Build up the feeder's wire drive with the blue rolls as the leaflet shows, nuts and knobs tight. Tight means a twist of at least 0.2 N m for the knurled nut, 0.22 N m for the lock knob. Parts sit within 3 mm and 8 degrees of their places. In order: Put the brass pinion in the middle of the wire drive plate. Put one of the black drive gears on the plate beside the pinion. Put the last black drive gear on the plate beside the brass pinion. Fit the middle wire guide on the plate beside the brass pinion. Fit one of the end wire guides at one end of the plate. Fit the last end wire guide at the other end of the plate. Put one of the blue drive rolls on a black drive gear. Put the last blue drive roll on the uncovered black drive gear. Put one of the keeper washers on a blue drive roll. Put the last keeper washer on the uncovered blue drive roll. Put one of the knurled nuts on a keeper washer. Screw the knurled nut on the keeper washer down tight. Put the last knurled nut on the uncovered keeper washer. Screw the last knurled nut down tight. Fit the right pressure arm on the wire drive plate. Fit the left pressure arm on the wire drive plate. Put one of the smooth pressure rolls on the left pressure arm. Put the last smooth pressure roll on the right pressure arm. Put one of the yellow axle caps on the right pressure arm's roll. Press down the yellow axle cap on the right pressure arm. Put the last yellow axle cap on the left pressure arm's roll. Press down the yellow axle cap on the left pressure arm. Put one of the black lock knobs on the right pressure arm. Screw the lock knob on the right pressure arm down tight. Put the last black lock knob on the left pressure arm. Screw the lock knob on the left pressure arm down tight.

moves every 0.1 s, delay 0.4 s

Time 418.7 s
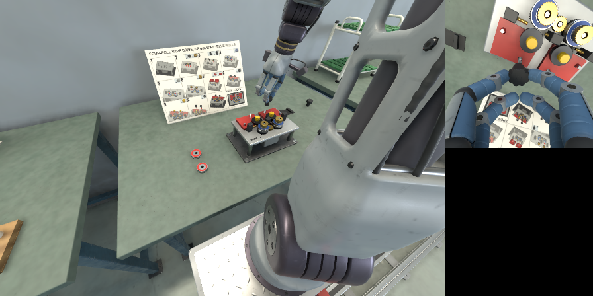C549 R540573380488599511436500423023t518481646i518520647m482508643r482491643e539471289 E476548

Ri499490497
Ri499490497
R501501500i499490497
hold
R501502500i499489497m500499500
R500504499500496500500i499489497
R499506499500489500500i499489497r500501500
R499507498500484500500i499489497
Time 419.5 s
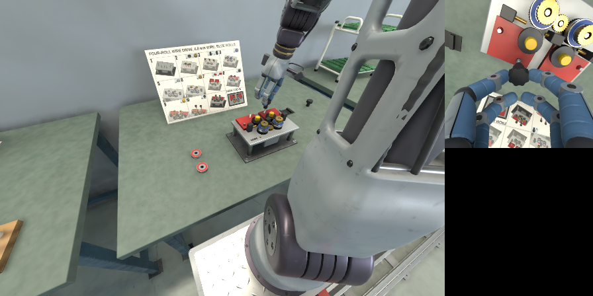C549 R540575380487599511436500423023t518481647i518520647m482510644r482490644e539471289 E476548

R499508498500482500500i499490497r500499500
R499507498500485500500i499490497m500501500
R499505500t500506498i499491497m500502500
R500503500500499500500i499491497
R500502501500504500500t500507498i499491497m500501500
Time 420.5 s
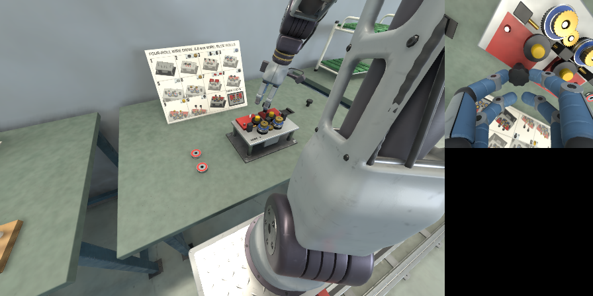C549 R539579379485599508454500411023t519481647i518520647m482511644r482489644e539472293 E476548

R506500503501556500500i499484495
R506500502501555501500i499485495
R506500501500554501500t500510497i499485496m500499500r500501500
R506500499500555501500i499486496
R505500498500555500500i499486496
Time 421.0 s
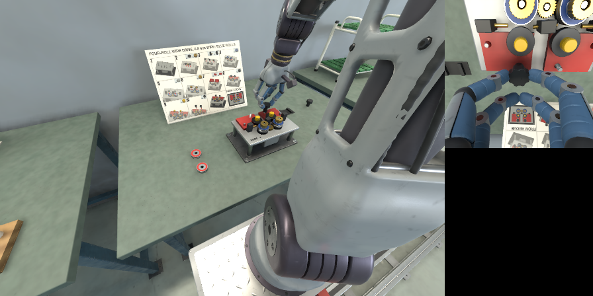C549 R542580381494599515407500464023t518481646i518520646m482507642r482493642e538471290 E476548

R505500497500555500500t500509497i499488496m500501500r500499500
R505500496500556500500t500507498i498490497m500502501r500497501
R504500495500558500500i498491497m500503501r500496501
R503501494500560500500t500506498i498491497m500503501
R502501494500561501500i498491498r500498501
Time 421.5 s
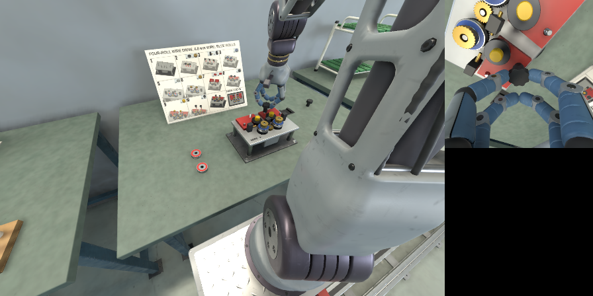C549 R545579381509599514416500554023t518481647i518520647m482507643r482493643e537471289 E476548

R500500493500560501500t500507497i498490497m500501500
R499500493500560500500t500508497i498489496m500499499r500502499
R497501494500560500500t500509497i498488496m500498499r500503499
R496501494500560500500t500510497i498485495m500496499r500505498
R496501495500560501500t500511496i498484494m500495498r500505498
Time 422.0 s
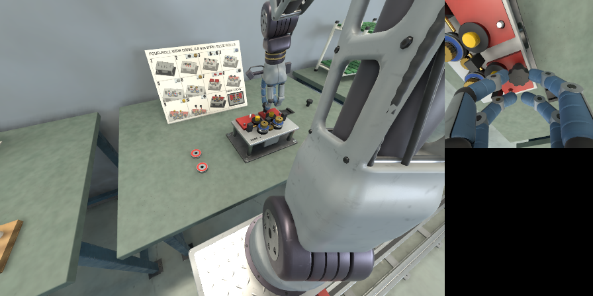C549 R547579377516599500501500600024t518480647i518520647m482510644r482489644e536472294 E476548

R495500496500560501500t500510496i498485495m500497499r500503499
R494500498500560500500t500509497i498486496m500499500r500501500
R493500499500560500500i498487496m500501500r500499500
R493500500500560501500t500508497i498488496
R494500501500560501500i498489497m500502501r500498501
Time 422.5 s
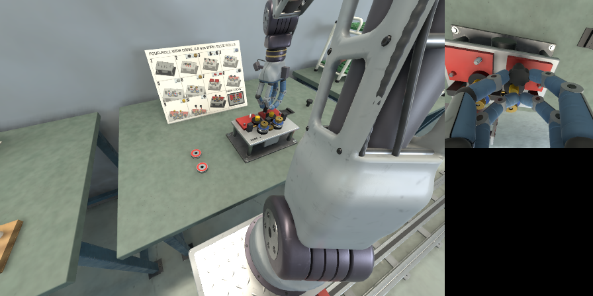C549 R545579374508599486586500550023t518481646i518520646m482507642r482493642e537473299 E476548

R494501503500560501500i498489497m500501501
R495500504500560500500i498488496r500500501
R496500505500560500500i498487496m500499499r500501499
R497500506500559501500i498488496r500501499
R498500505500551501500i498488496
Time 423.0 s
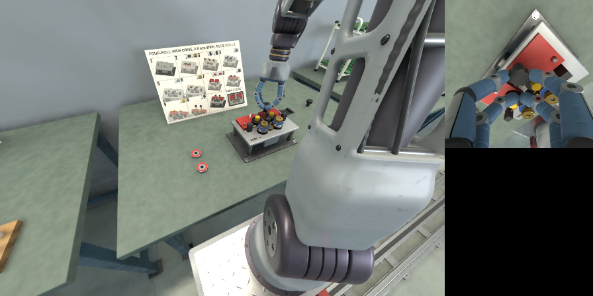C549 R541579374492599486587500451023t518481646i518520647m482508643r482492643e539474300 E476548

R499500504500541500500t501509497i498487496m500499500r500501500
R499500503500525500500t501510497i498486496m500498500
Rt500511496i498486495r500502499
Rt500510496i498486495
Rt500509497i498487496m500501500r500500499
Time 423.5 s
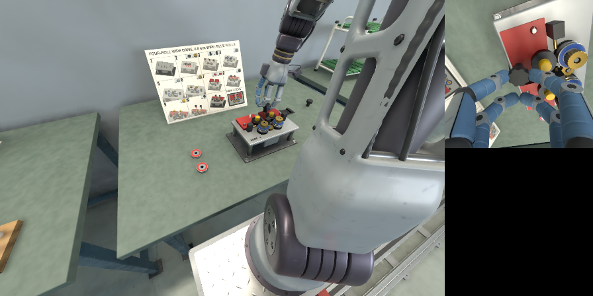C549 R539580377483599498510500400023t518481646i518520646m482508642r482492643e540473296 E476548

Rt500508497i498488496r500499500
Rt500505498i499493498
Rt500501500i500499500m500499500r500501500
Rt500499500i500501500m500499500r500500501
Rm500501500r500499500
R500500500500498500500t500499500
R500498499500493500500i500501500m500502500r500498500
R500497498500484500500t500496500i500504500m500504501r500496501
R501495496500471500500t500494499i500507499m500512502r500488502
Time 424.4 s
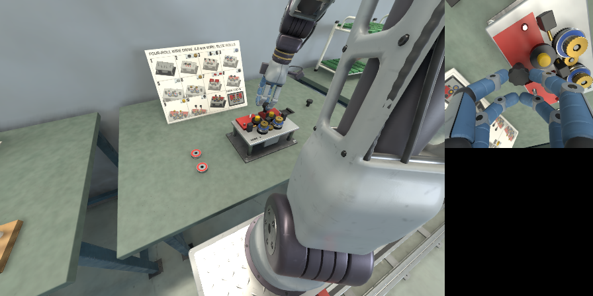C549 R539580378483599501495500400026t519479647i518522647m482507643r482492643e540472295 E476548

R502496495500459500500t500495500i500504500m500514503r500487503
R503496494500449500500t500498500i500501500m500512503r500488503
R503498494500443499500m500507502
R505499495500440499500t500501500m500504501r500496501
R506501496500440499500
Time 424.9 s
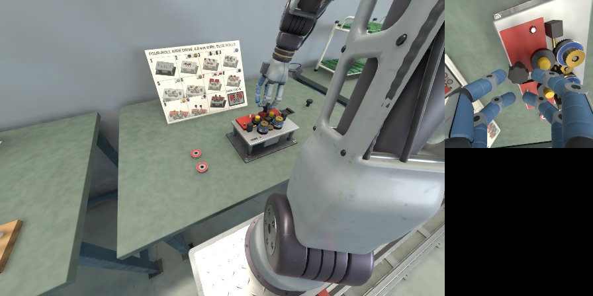C549 R539578377484599496524500403036t519474646i518526646m482515644r482484644e540472296 E476548

R507501498500440500500
R507500499500440500500m500501500r500499500
R507500500500441499500
R507500502500441499500
R506500503500440499500
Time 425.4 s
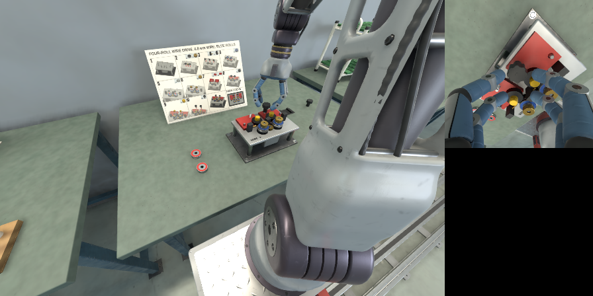C549 R542577374493599485590500457036t519474646i518526647m482525647r482475646e539473299 E476548

R505500505499440499500
R504499505500440499500
R503500507500440500500
R502499507500441500500
R500501508500441499500
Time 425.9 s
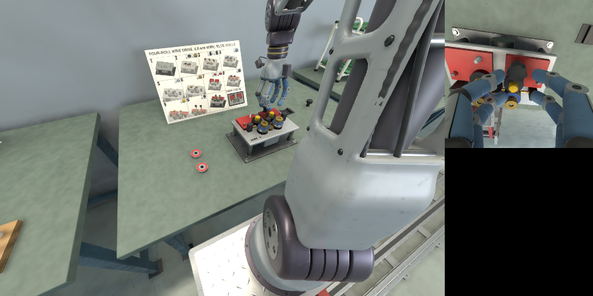C549 R546578375511599487577500564036t519474646i518526647m482526647r482474646e537473298 E476548

R498499507500440499500
R497500506500440499500
R496500506500442500500
R496500505500443500500
R495500504500444499500
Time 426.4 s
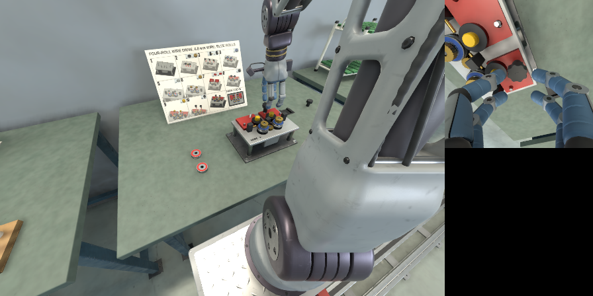C549 R547577378517599501495500600036t519474646i518526647m482526647r482474646e536472294 E476548

R494499502500445499500
R493500501500446499500
R494500500500446500500
R494501499500445500500
R494503498500445500500
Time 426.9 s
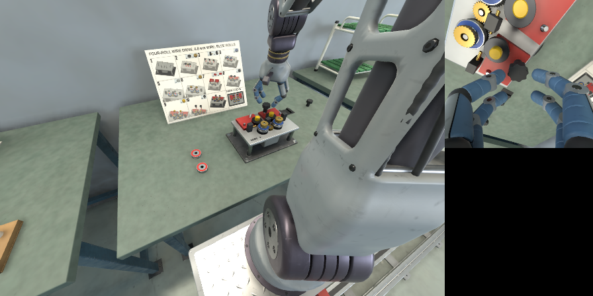C549 R544578381507599515409500541036t519474646i518526647m482526647r482474646e537471289 E476548

R494505497500451499500
R496506497500459499500
R497505498500472500500
R499503499
hold
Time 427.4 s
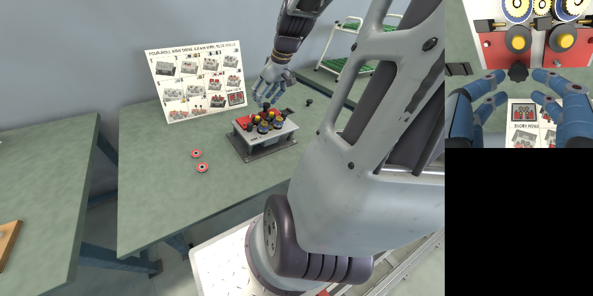C549 R541578381492599515413500451036t519474646i518526647m482526647r482474646e538471289 E476548

R500500500500500500500
R500500500
hold
Rt500502500i500498500m500498500r500502500
Rt500505500i500495500m500495500r500505500
hold
Rt500505500i500495500m500495500r500505500
R500500500500501500500t499500500i500495500m500495500r500505500
Rt500504498i500494498m500494498r500505498
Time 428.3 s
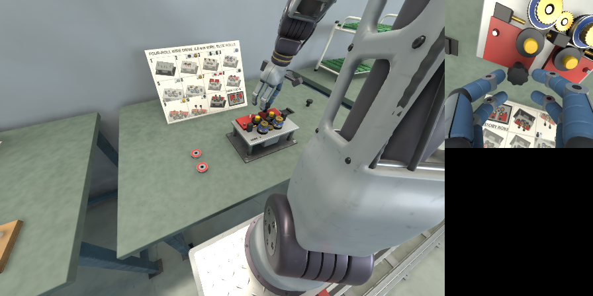C549 R540580380487599511433500426035t519474646i518526646m482526647r482474646e539471291 E476548

R500500500500504500500t500514495i500481493m500482493r500518493
R501500501500510500500t500523490i500470485m500471485r500528485
R502500502500519500500t500526488i500466482m500472484r500528484
R503500502500532500500m500481490r500519490
R505499503500544500500t500523490i500469485m500484492r500516492
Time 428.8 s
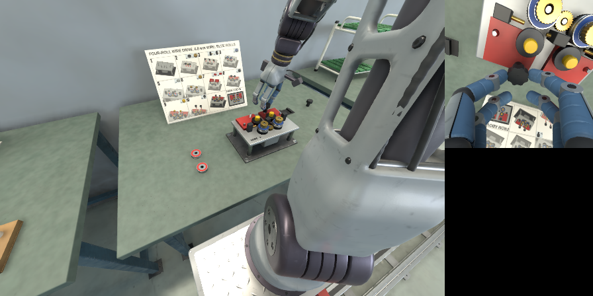C549 R540580380488599512432500426026t518478647i518520647m482519647r482481646e539471291 E476548

R506499502500550500500t500521492i500471487m500486494r500514494
R506499501500552500500t500519493i500474489m500488495r500512495
R506499500500553501500t500517494i500476490m500490496r500510496
R506500499500554501500t500516494i500478491m500493496r500508497
R506500498500555501500t500513495i500483493m500496498r500504498
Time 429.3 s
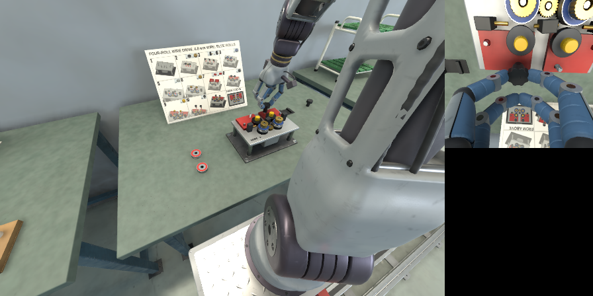C549 R541580381492599515412500453021t519481646i518518646m482505641r482495641e538471290 E476548

R506500497500556500500t500511496i500485495m500499499r500501499
R505500496500558500500t500510497i500487496m500501500r500499500
R504500494500560500500t500509497i499488496
R503500494500561501500i499488496
R502500493500562501500i499488496
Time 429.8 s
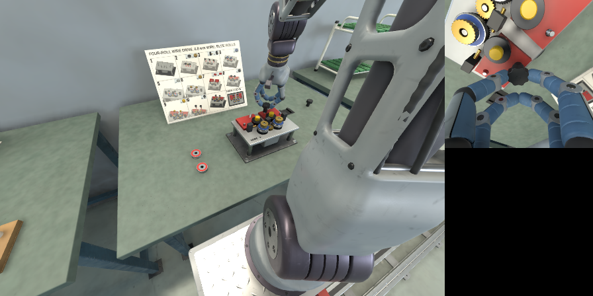C549 R545580381508599514413500548022t518480646i518519646m482506642r482494642e537471290 E476548

R500501493500563501500i499488496
R499501493500564500500
R497500493500565500500t501510497i499487496m500499500r500501500
R496500494500565500500
R494501495500564501500i499487496
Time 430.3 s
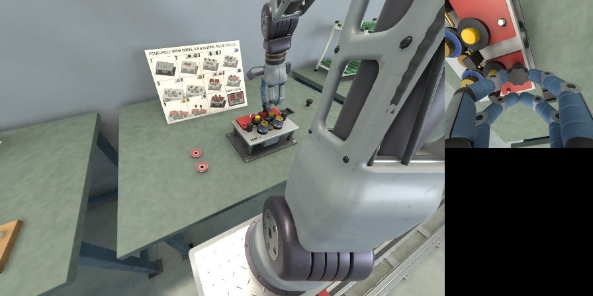C549 R547580378516599500496500600023t518480647i518519646m482507642r482493642e536472295 E476548

R493501496500564501500i499488496
R493501498500564501500t500509497i499489496m500501500r500499500
R493501500500564500500i499490496
R493500501500564500500t500508498i499491497m500502501r500498501
R493500503500565500500i499490497
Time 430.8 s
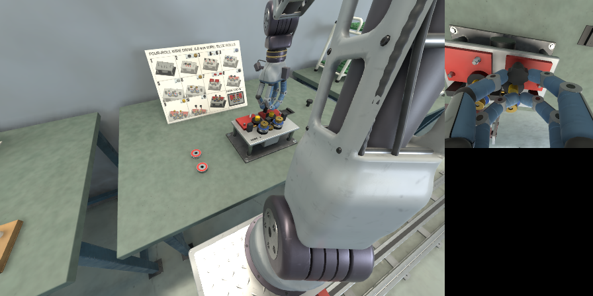C549 R545580374508599485588500548023t519480647i518519646m482507643r482493643e537474300 E476548

R494500504500565500500t500510497i498489496m500499500r500501500
R495501506500564501500t500509497i498489497r500501500
R496500506501562501500i498491497m500500499r500499500
R498500506500552500500t501507498i498492498m500502501r500498501
R499500504500539500500i498492498m500503501r500497501
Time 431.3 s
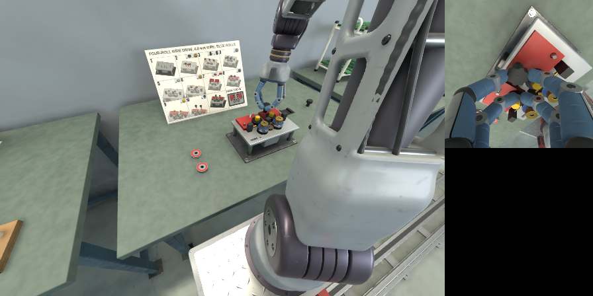C549 R541580374490599486582500443023t518479647i518519646m482509643r482491643e539474299 E476548

R500501502500522500500i498492498
Ri498492497
R500501500i498493498
R500500500t500507498i498494498m500501501
Ri498493498r500499500
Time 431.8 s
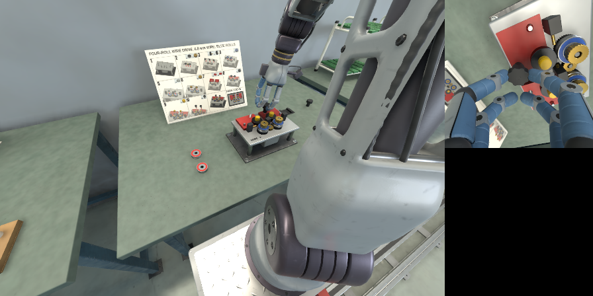C549 R539580377483599500502500400023t519480647i518520647m482510644r482490644e539472295 E476548

Rt500503499i499496499m500501500
Rt500499500i500499500m500499499r500501500
Ri500501500m500500499r500499500
Rt500499500m500501500
R500500500500497500500i500501500m500502500r500498500
R500498499500492500500t500499500i500501500m500502500r500498500
R501496498500482500500t500495500i500505500m500506501r500495501
R501495496500469500500i500506500m500511502r500490502
R502496495500455500500t500497499i500504500m500511502r500490502
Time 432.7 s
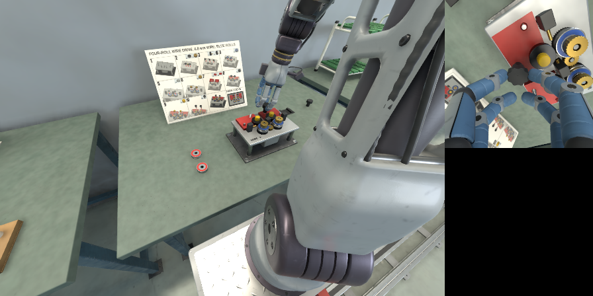C549 R539580378484599501495500400026t519478647i518521647m482511644r482488644e539472295 E476548

R503497494500444500500t500500499r500492501
R505498494500438499500m500504501r500495501
R506499495500436499500m500503501
R507500497500436499500
R507501498499436499500r500499500
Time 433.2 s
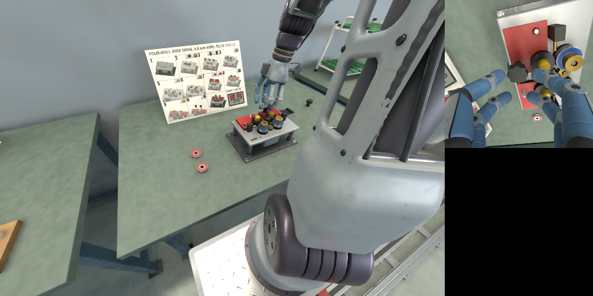C549 R539579376484599496526500403036t519473647i518525647m482519645r482481645e539473296 E476548

R507500500499436499500
R508500502500436500500
R507500504500436500500
R506500504500436499500
R505499506500436499500
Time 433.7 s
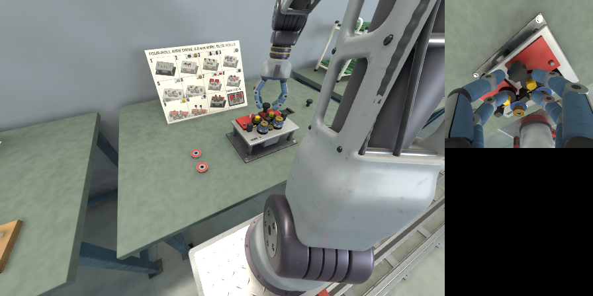C549 R543578373498599484599500488036t519474646i518526647m482526647r482475647e538474299 E476548

R504499507500436500500
R502500508500436500500
R500500507500436499500
R498500507500437499500
R497500507500438499500
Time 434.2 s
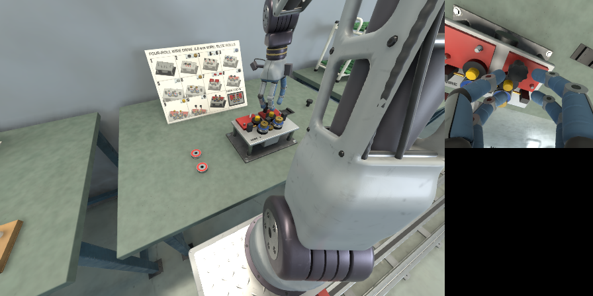C549 R546578375514599491555500583036t519474646i518526647m482526647r482474647e537473297 E476548

R496499506500440500500
R495499505500442500500
R494500504500443499500
R493500502500444499500
R493500501500444500500
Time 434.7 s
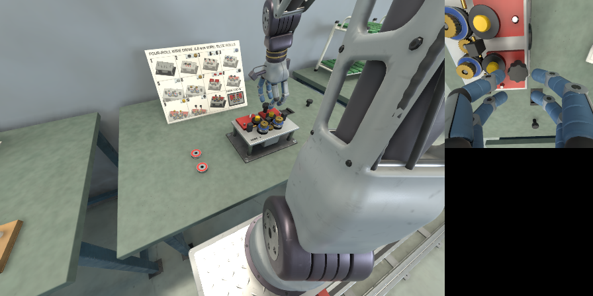C549 R546578380515599508451500587036t519474646i518526647m482526647r482474647e536471291 E476548

R494502499500444500500
R494503499500444500500
R494504498500449499500
R496505498500457499500
R497505497500470500500
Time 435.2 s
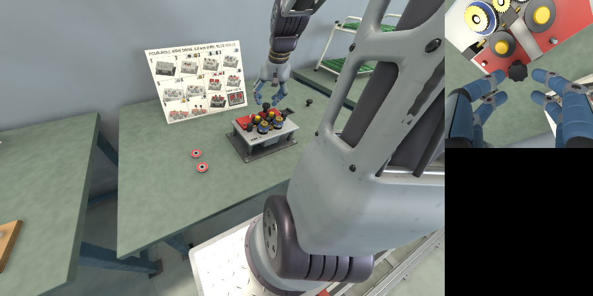C549 R543578382502599516400500508036t519474646i518526647m482526647r482474647e537471288 E476548

hold
R499501499500496500500
R500500500
hold
Rt500501500i500498500m500498500r500502500
